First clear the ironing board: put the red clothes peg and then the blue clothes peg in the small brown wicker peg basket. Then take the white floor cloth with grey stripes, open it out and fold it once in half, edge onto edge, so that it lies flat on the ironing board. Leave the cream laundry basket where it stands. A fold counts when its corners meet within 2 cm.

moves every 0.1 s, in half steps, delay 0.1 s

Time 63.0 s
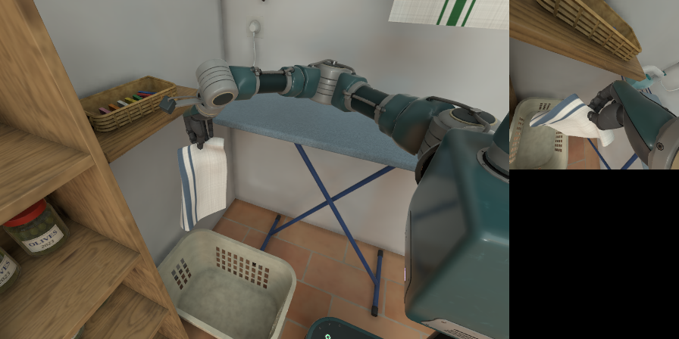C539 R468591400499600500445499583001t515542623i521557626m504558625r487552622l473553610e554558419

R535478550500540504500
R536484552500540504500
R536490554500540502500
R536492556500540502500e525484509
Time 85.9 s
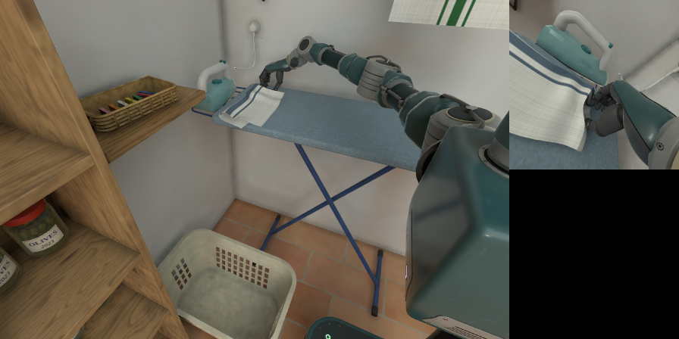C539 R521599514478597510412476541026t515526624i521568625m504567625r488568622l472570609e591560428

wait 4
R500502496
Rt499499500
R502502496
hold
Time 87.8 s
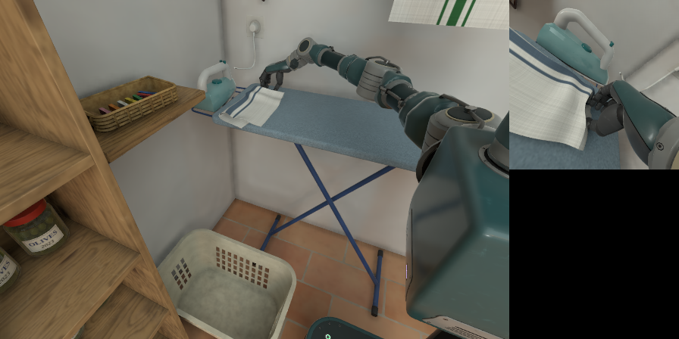C539 R521601514478597511412476541021t515530624i521566625m504566625r488564622l472566609e591561428

Rt500502500i500499500m500499500r500498500l500498500
R502500496t500498501
R502502496t500496502i500501501r500499500
R501504494t500497501r500498500l501498500
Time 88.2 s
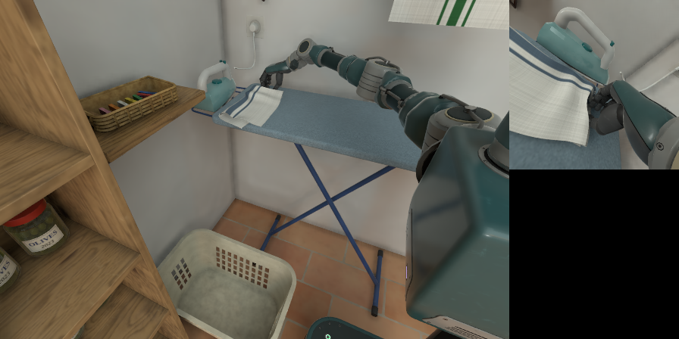C539 R521601514478597511412476541015t515534623i521564625m504565625r488562622l472564609e591561428

R501504494m500499500
hold
Rr500499500l500499500
Rt500496501
hold
R500502496
R504502500500504500500
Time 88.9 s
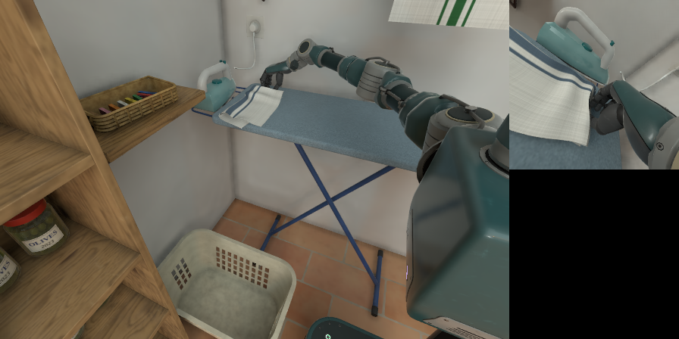C539 R521601514478597511412476541015t515534623i521565625m504564625r488560622l473562609e590561428

R507504507502508502500
R512504515504514502500
R517504524504520502500
R520504533504524504500
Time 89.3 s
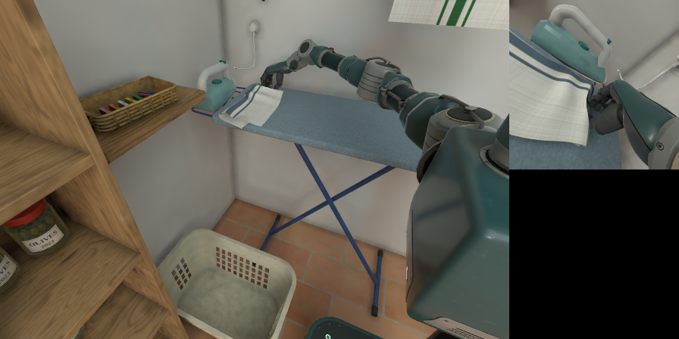C539 R522601516477597512415474545016t518533623i521565625m504564625r488560622l473561609e591561428

R522504535506526505500t497494501i500501500m500502500r500505500l500505500
R524504535507528505500t496491501i500503500m500503500r500508500l500508500
R499498492500496500500t495490501
Rt494489502l500504500
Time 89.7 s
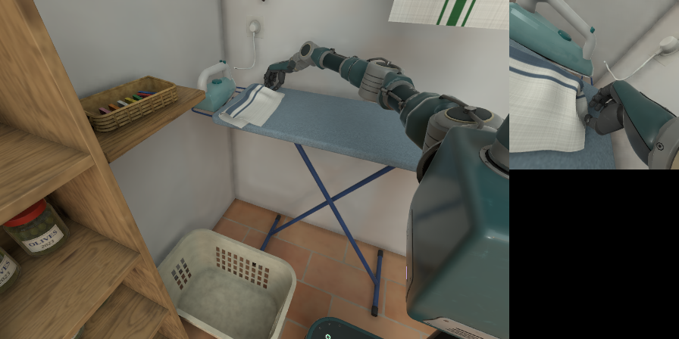C539 R525601523477595519425470559018t519533623i521566625m504566625r488564622l473566609e592562428

Rt496489502
Rt499491502
R503502494t500491502
Rt501491502
Rt502490501
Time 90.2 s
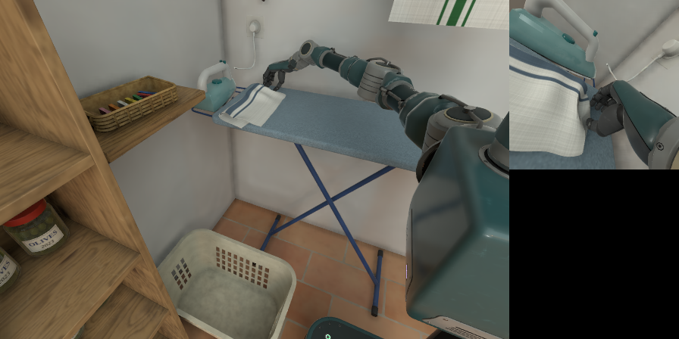C539 R524600521476596516421471554024t512528624i521568625m504567625r488567622l473570609e591562428

R504504496500502500500t503490501
R506502499500506500500
R511502507502510500500t503490502
R516504516504516502500t503490502
R521504527506522505500
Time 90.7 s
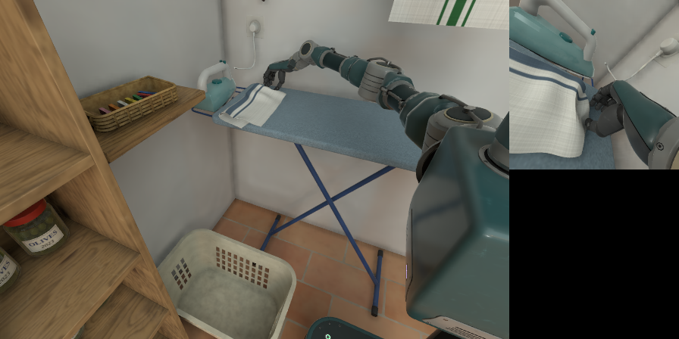C539 R525600522476596517423471556026t516526624i521568625m504567625r488567622l473570609e592561428

R526506533506528505500t497492501
R526506537506528503500t494494501
R524508535508526503500t491495500
R519506528508522503500t490496500
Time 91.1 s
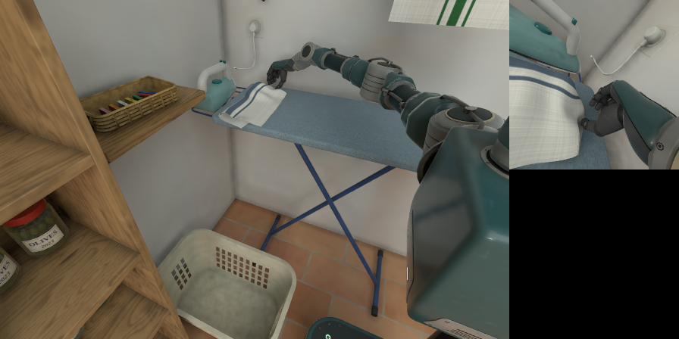C539 R528600528476594524435467568029t522523625i521568625m504567625r488567622l473570609e592562428

R516506520506516503500t489497500
R511506513504510500500t489498500
R507506505t490498500
Rt491499500
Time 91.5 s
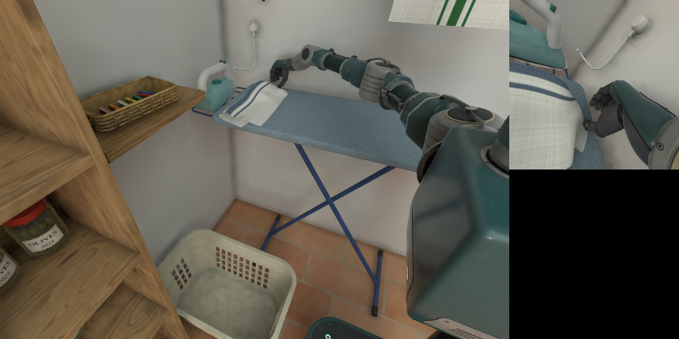C539 R531599533477593529444463574029t517523625i521568625m504567625r488567622l473570609e591562428

hold
Rt495499500
Rt497498500
Rt498498500
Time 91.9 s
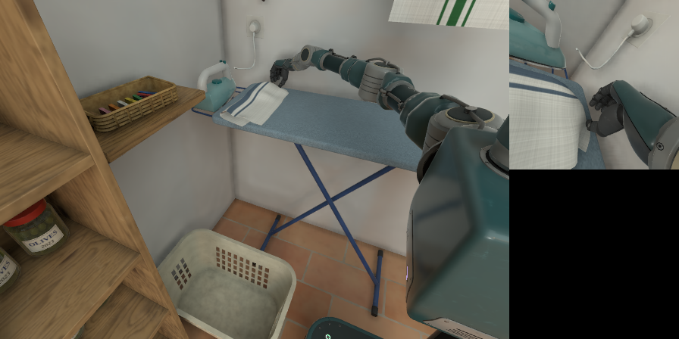C539 R531600533478593530444463574027t512525625i521568625m504567625r488567622l473570609e591562428

Rl499501500
Rt499499500
R500498496l498501500
R502492496t500499500
R505482494
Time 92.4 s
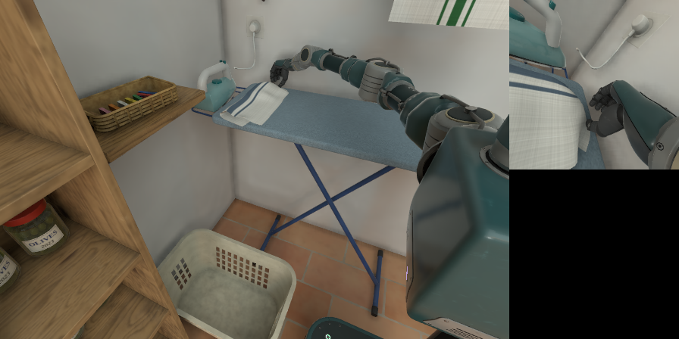C539 R531600533478593530444463574027t512525624i521568625m504567625r488567622l473570609e592562428

R506460487t501500500
R501436474502496500500t502501500l497501500
R496440447500486500500t503502500
R487464418498472498500l500499500
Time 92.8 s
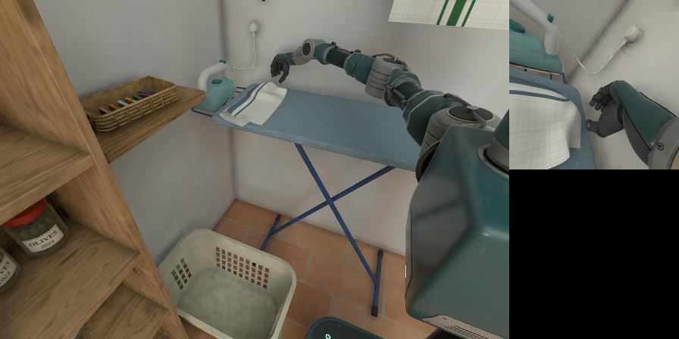C539 R531592531478593530443463573027t513525624i521568625m504567625r488568622l471571609e596559428

R485486400494464495500l501499500
R484494394494462495500
R484498392494462495500l501500500
R484500392494462495500
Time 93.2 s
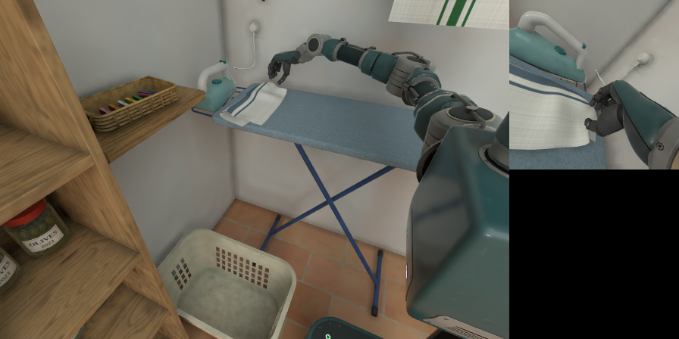C539 R528589512475594522426466558026t515526625i521568625m504567625r488568622l472570609e610558426

R485508402494462495500
R487520416496462496500
R489538440496466498500
R490550463498470500500
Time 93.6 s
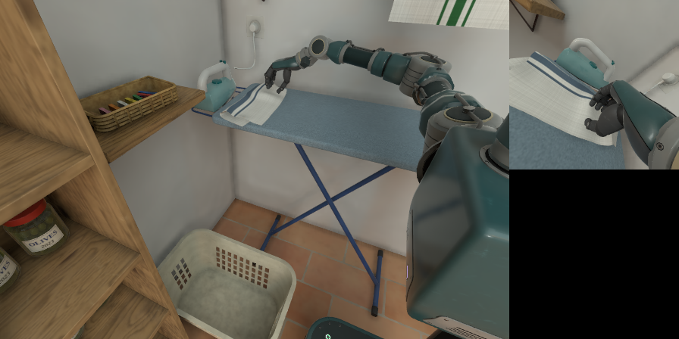C539 R525592493473596513412470538026t515526624i521568625m504567625r488568622l473570609e618557424

R492548481498476500500
R497534488500484500500
R499516492500490500500
hold
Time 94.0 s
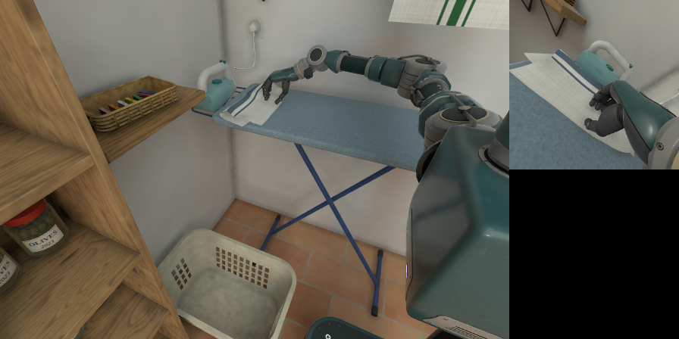C539 R523600490472596509408471525025t515527624i521568625m504567625r488568622l473570609e617558424

hold
Rt501498500
hold
R500502496
R500504496
Rt501498501
Rt501497501
hold
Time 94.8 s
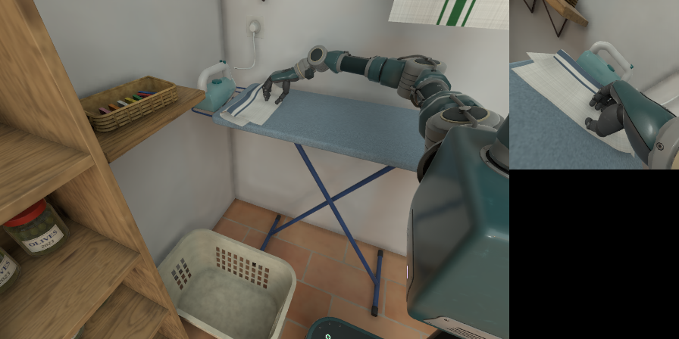C539 R523600490472596508407471524024t515528624i521568625m504567625r488568622l473570609e617558425

hold
Rt501496501
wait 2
R503504494t501496501
R509504491t501495501
R520502486500498500500
R533502478500496500500
R543502473498496500500t501493501
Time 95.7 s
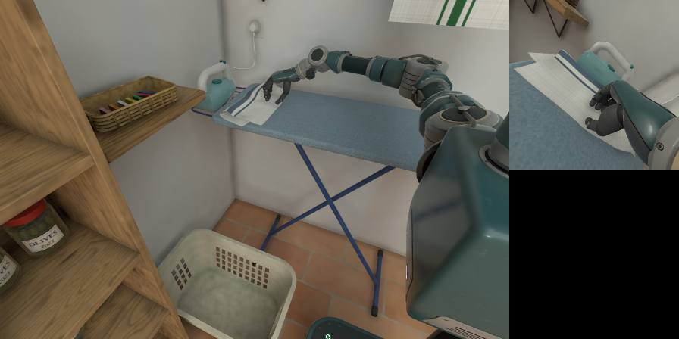C539 R525600489472596508407471523023t515528624i521568625m504567625r488568622l473570609e618558424

R548502469498494500500t501493501
R546500471500494500500
R546502471500494500500t501494501
R546502471500494500500t501494501
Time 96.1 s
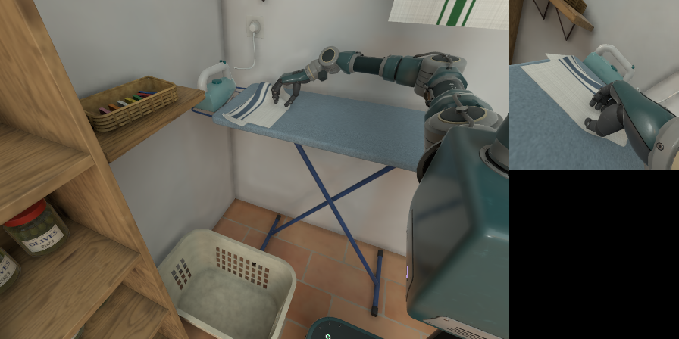C539 R533600484471596507407471520025t515527624i521568625m504567625r488568622l473570609e627555421

R548504469498494500500
R548504469498494500500
R548504469
R548502471500494498500t500493501
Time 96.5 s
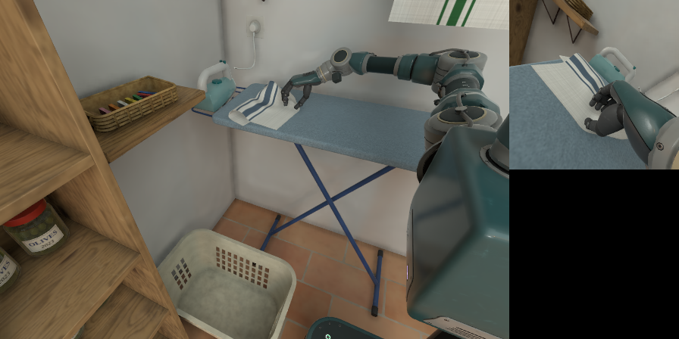C539 R542600478471595505406470516025t515527624i521568625m504567625r488568622l473570609e635552416

R548502471500494498500
R543502473498494500500t500492501
R535504476498496500500
R524504483
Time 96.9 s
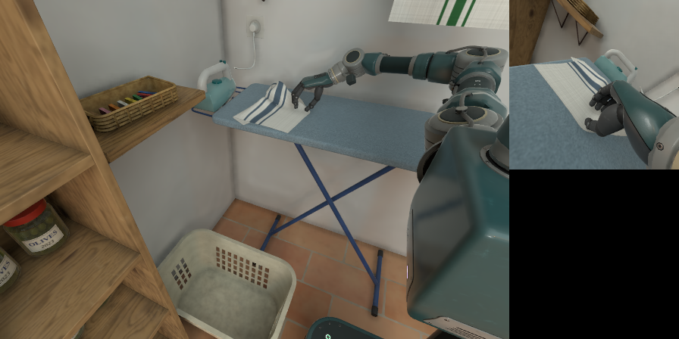C539 R551600473471595504405470513025t515527624i521568625m504567625r488568622l473570609e642549412

hold
hold
hold
hold
R502490500t501492502
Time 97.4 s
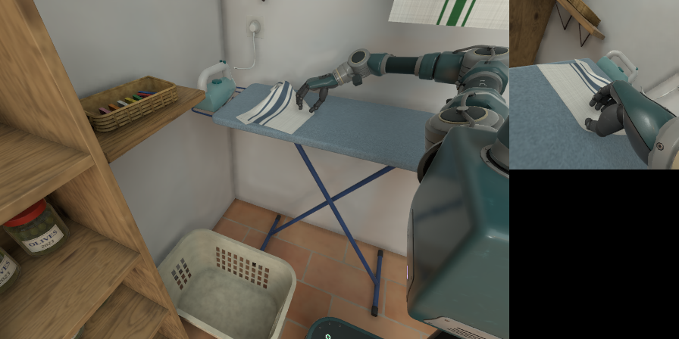C539 R554600471471596504405470512025t515527624i521568625m504567625r488568622l473570609e644548410

R504480504
R504464517500502500500t501494501
R505456531500506498500t500503499
R500466554500518500500t499506499
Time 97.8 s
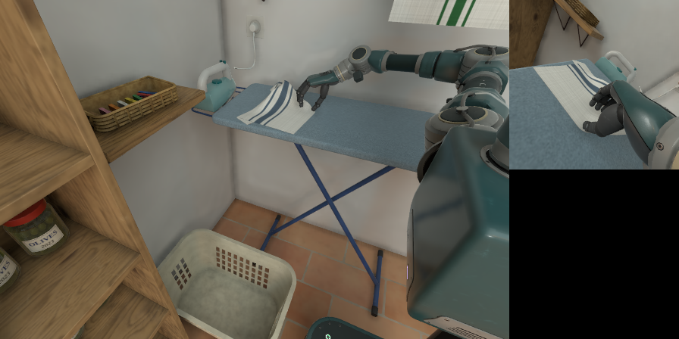C539 R554597473471596503405471513032t516520626i521568625m504567625r488568622l473570609e644548410

R496484574500530500500t499506499
R494496586500536500500
R494498590500536500500
R494500592502536500500
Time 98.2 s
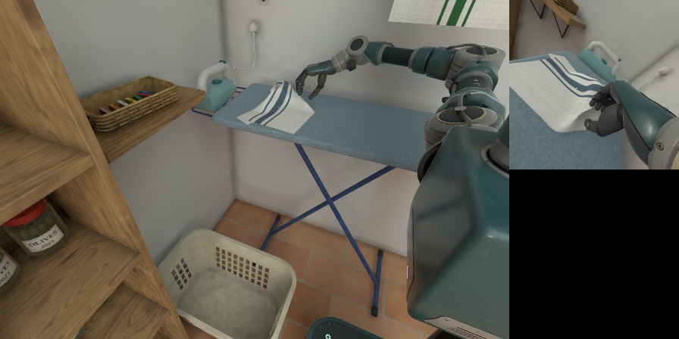C539 R554593487472596508409471529026t515526625i521568625m504567625r488568622l473570609e638549414

R492502588502536500500
R490506573502534498500
R484512556502528500500
R474522537502520500500
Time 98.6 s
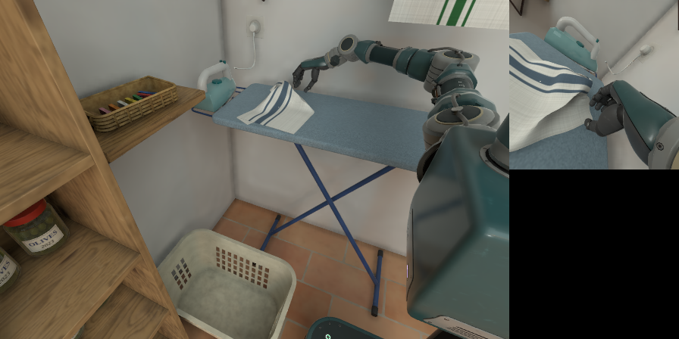C539 R553594505475596514418472550026t515526625i521568625m504567625r488568622l473570609e629553420

R469532523502514500500
R473530511502510500500
R481522504500508500500
R490510499
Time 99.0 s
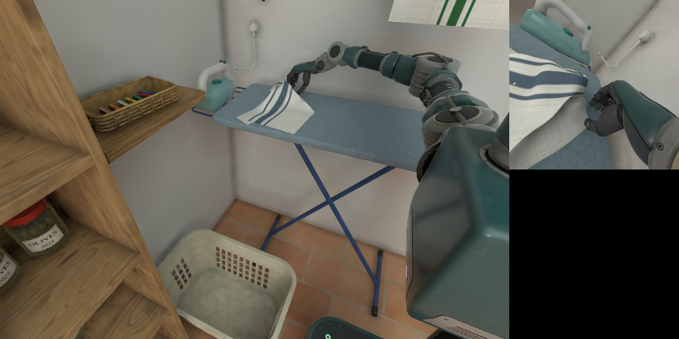C539 R547599512477596517424471559026t515526625i521568625m504567625r488568622l473570609e623557422

hold
hold
Rt501501500
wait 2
Rt501501500
hold
Rt502501500
hold
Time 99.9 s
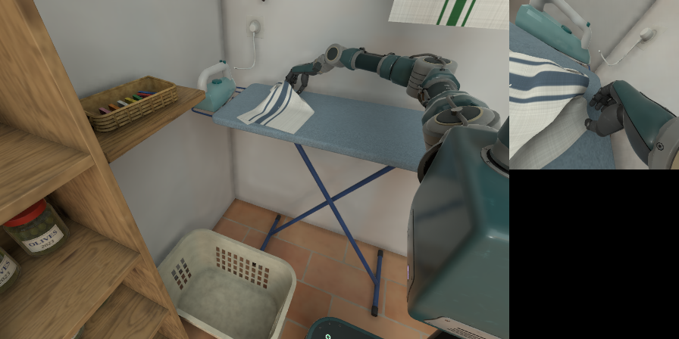C539 R546600512477596517425471560026t515526624i521568625m504567625r488568622l473570609e622557423

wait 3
R496504496
hold
R498506496
Re500504500
R498506496e498506502
R498506496500500500500e496506502
Re496504502
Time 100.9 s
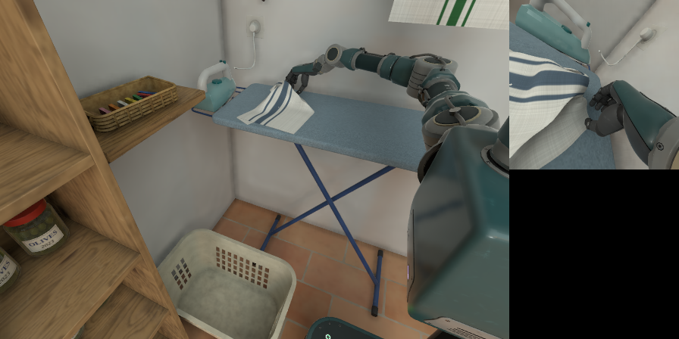C539 R547600512477596517425471560025t515527624i521568625m504567625r488568622l473570609e622557423

R498506496t502499500e496502502
R500506496e496502502
Rt501498500e496502502
Re496504502
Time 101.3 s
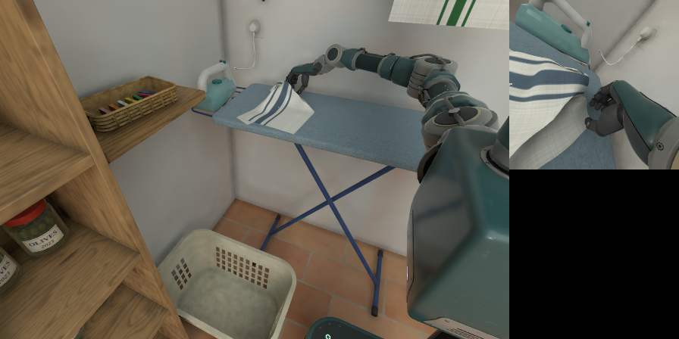C539 R547600512477596517426471560024t516528624i521568625m504567625r488568622l473570609e622557423

R498504498t501497501e496504502
R500504498t500496501e496504502
Re496502502
Re500502500
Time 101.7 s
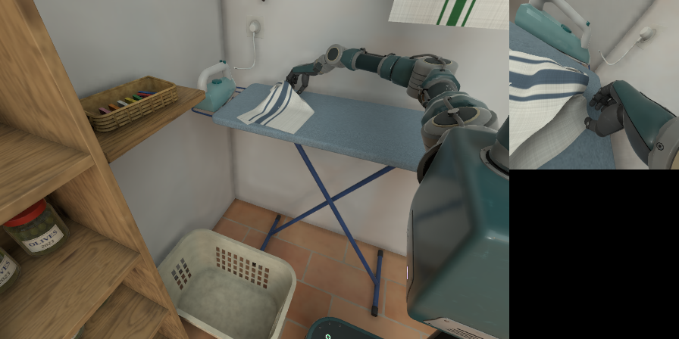C539 R547600512477596517426471560024t516528624i521568625m504567625r488568622l473570609e622557423

Rt499496501e498502502
Re500504500
Rt499495501e500504500
Re500504500
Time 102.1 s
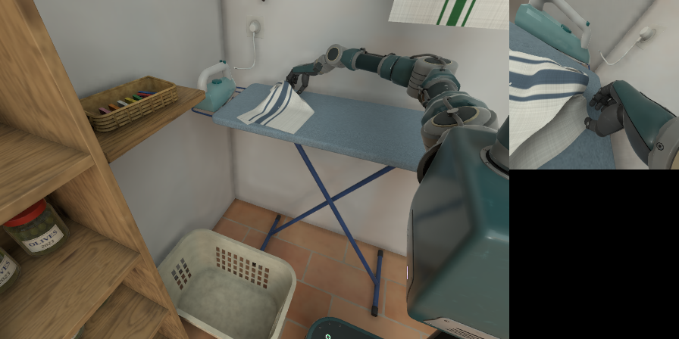C539 R547600512477596517426471560024t516528624i521568625m504567625r488568622l473570609e622557423

Re500504500
Rt498494502
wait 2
R500504496t498493501
Re498512500
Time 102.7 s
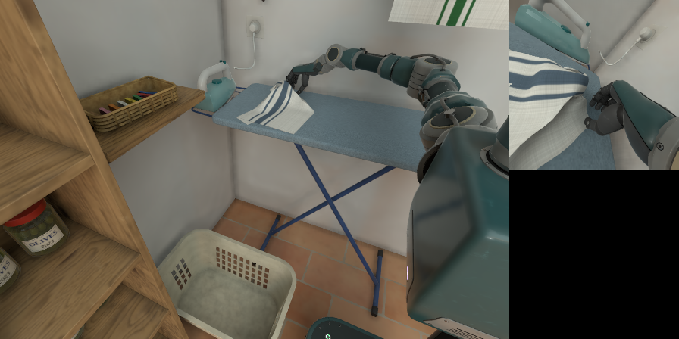C539 R547600512477596517426471560024t516528625i521568625m504567625r488568622l473570609e622557423

Rt497493501e498522500
R502504498t497493501e498532500
Re498536502
Rt497492500e498538502
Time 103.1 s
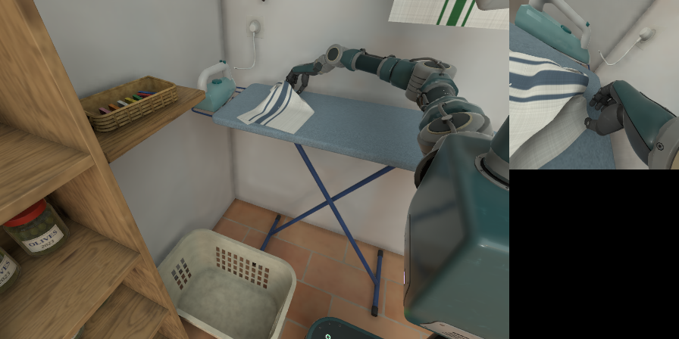C539 R547600512477596517426471560024t516528625i521568625m504567625r488568622l473570609e622561423

Re498536502
Re498532502
R502504496t497492501e498524502
Re498514500
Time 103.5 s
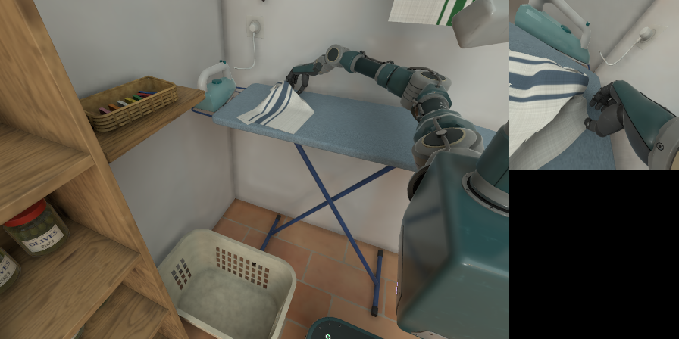C539 R547600512477596517426471560025t516527624i521568625m504567625r488568622l473570609e622568423

hold
hold
hold
R508504497502500498500t497492501
R516504498
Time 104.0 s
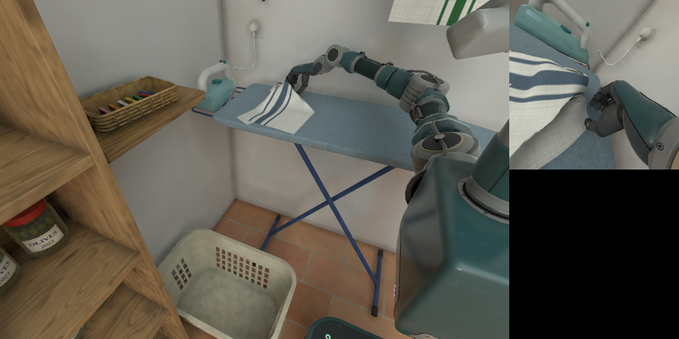C539 R547600512477596517426471560025t515526624i521568625m504567625r488568622l473570609e622569423

R530504497
R545504497
R553504498
R557504496t497492502
